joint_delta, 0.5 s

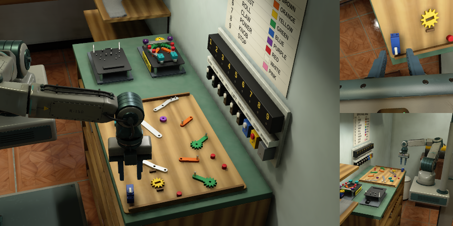R joints -75 -69 -99 100 -70 78 -88, 338 -439 99, 0 1 -100, 98 -18 0, 36. Torso joints 481. Base. Camera 126 -1375 1038, 26 76 -60, 95 -30 3

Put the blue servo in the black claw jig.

R493501460509490460498500 T498 B500500500
